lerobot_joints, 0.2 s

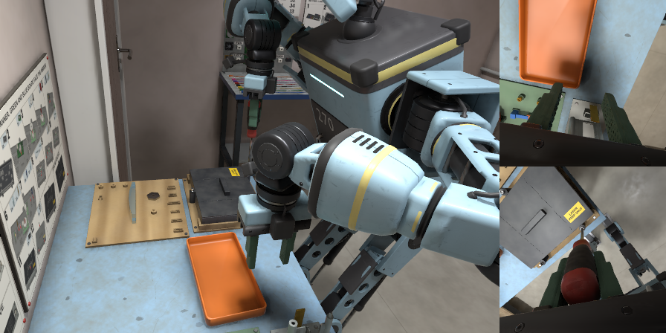R joints 154 28 -108 134 -62 67 126, 298 -82 1048, 0 3 -100, -50 -86 -3, 29. L joints 113 71 -88 126 -90 91 -35, 392 320 959, 0 0 -100, -100 2 0, 50. Torso joints 431. Base. Camera 599 758 1399, -30 -82 -48, -95 29 9
{"right_j1.pos": 153.5, "right_j2.pos": 27.5, "right_j3.pos": -108.0, "right_j4.pos": 134.1, "right_j5.pos": -62.3, "right_j6.pos": 66.9, "right_j7.pos": 125.9, "right_grip.pos": 26, "left_j1.pos": 112.9, "left_j2.pos": 70.9, "left_j3.pos": -88.3, "left_j4.pos": 126.3, "left_j5.pos": -89.7, "left_j6.pos": 90.8, "left_j7.pos": -35.4, "left_grip.pos": 46, "t1.pos": 430.8, "forward.pos": 0.0, "left.pos": 0.0, "turn_left.pos": 0.0}

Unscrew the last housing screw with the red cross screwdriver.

{"right_j1.pos": 156.5, "right_j2.pos": 26.2, "right_j3.pos": -111.6, "right_j4.pos": 134.5, "right_j5.pos": -61.9, "right_j6.pos": 63.3, "right_j7.pos": 141.5, "right_grip.pos": 0, "left_j1.pos": 113.0, "left_j2.pos": 70.8, "left_j3.pos": -88.2, "left_j4.pos": 126.3, "left_j5.pos": -89.6, "left_j6.pos": 90.9, "left_j7.pos": -35.4, "left_grip.pos": 46, "t1.pos": 430.4, "forward.pos": 0.0, "left.pos": -0.1, "turn_left.pos": 0.0}
